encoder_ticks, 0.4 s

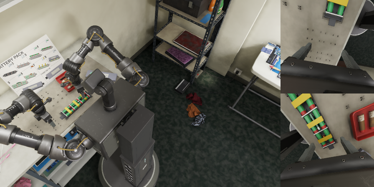R joints 112 10 -106 115 -70 15 121, 438 -65 941, 1 0 -100, 96 -29 0, 84. L joints 120 31 -115 126 -68 15 90, 437 215 954, 0 0 -100, -100 3 0, 100. Torso joints 673. Base. Camera -391 322 2172, 33 -43 -84, -79 -61 0
3323,2158,845,3352,1249,2213,3428,84,3409,2403,734,3481,1275,2215,3072,100,673,0,0,2048

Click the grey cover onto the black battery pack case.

3343,2298,799,3413,1252,2205,3539,84,3409,2403,734,3481,1275,2215,3072,100,673,0,0,2048
